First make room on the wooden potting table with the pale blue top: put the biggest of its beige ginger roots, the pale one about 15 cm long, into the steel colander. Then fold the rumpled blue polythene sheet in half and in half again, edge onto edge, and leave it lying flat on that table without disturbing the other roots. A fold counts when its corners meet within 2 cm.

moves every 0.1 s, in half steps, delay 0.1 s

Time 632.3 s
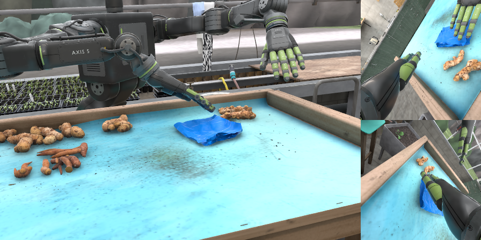C518 R494563454503599489596500529029t556604574i527641599m505654602r483642602l460623585e395515439 L565541473510599499516500599030t555396575i527357597m504347602r482355598l460377585e535503564

hold
hold
Rr500502497
Rr500502497
R500502502
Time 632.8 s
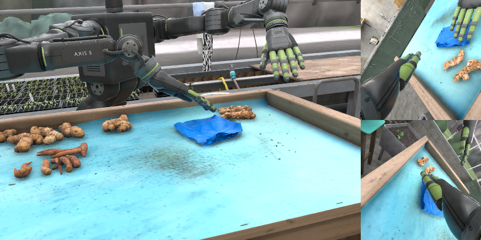C518 R495563455504599489596500529029t556604574i527641599m505654602r483644599l460623585e396515439 L565541473510599498516500599030t555396575i527357597m504347602r482355598l460377585e535503564

R498508502r500502497
R498512502
R498514502
R500516504r499502497
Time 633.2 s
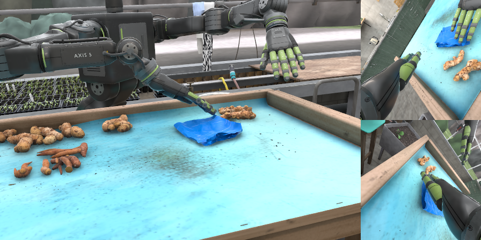C518 R495565455504599489596500529029t556604574i527641599m505654602r483642601l460623585e395516439 L565541473510599498516500599030t555396575i527357597m504347602r482355598l460377585e535503564

R500514504
R500512504
R498510504r500503497
hold
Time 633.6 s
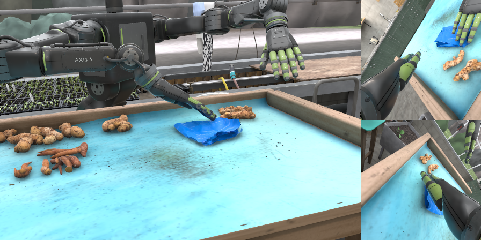C518 R495569455504599489596500529029t556604574i527641599m505654602r483642602l460623585e396516439 L565541473510599498516500599030t555396575i527357597m504347602r482355598l460377585e535503564

R500500502
R500498502r500502497
Rr500502497
hold
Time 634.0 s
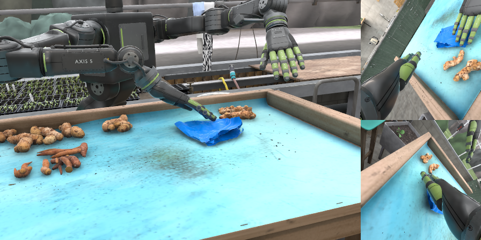C518 R495570455504599489596500529029t556604574i527641599m505654602r483644599l460623585e396517439 L565541473510599498516500599030t555396575i527357597m504347602r482355598l460377585e535503564

Rr500502497
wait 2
Rr500502497
hold
R500496502
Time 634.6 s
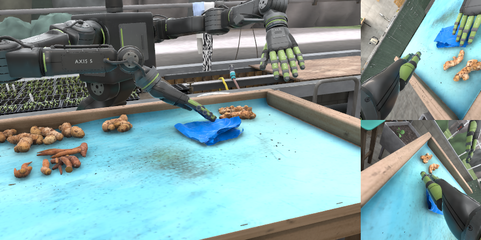C518 R495570455504599489596500529029t556604574i527641599m505654602r483642601l460623585e395517439 L565541473510599498516500599030t555396575i527357597m504347602r482355598l460377585e535503564

R500492502r500502497
R500488504
R500486504
R498486502r499502497
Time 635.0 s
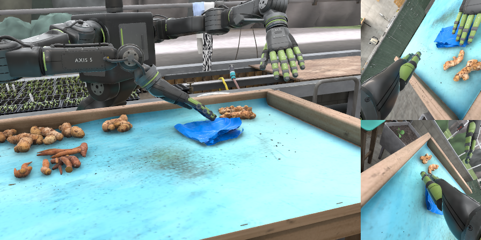C518 R495568455504599489596500529029t556604574i527641599m505654602r483641602l460623585e396516439 L565541473510599498516500599030t555396575i527357597m504347602r482355598l460377585e535503564

R498484502
R498482502
R496480500r500503497
R494476498
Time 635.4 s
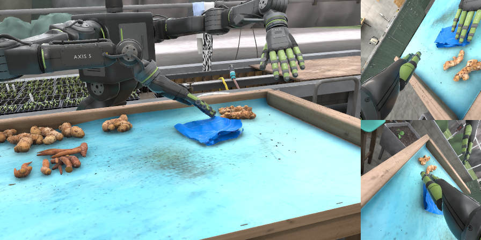C518 R494565455504599489596500529029t556604574i527641599m505654602r483641603l460623585e395516439 L565541473510599498516500599030t555396575i527357597m504347602r482355598l460377585e535503564

R490472497
R486470495r500502497
R483470491r500502497
R473472484502498502500
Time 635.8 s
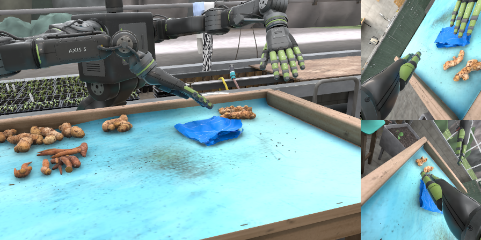C518 R492560453504599489596500529029t556604574i527641599m505654602r483643600l460623585e393514439 L565541473510599498516500599030t555396575i527357597m504347602r482355598l460377585e535503564

R457476475504496504500r500502497
R446478469506496504500
R438480464506496506500
R438480464506494506500r500502497
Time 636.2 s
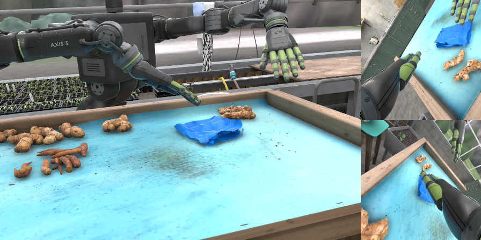C518 R483555447501600492595501532029t556604574i527641599m505654602r483642602l460623585e386511442 L565541473510599498516500599030t555396575i527357597m504347602r482355598l460377585e535503564

R444482467506494504500
R454486473504496504500
R469490482502498504500r499503497
R484492493
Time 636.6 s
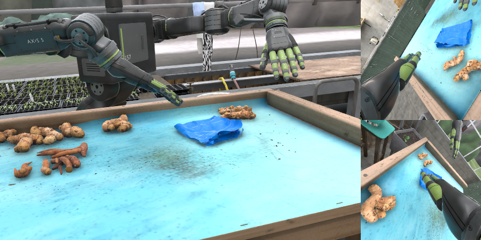C518 R472552440499600495594503535029t556604574i527641599m505654602r483641602l460623585e377507446 L565541473510599498516500599030t555396575i527357597m504347602r482355598l460377585e535503564

R494496500
R498498502r500502497
Rr500502497
Rt504498500i500499501
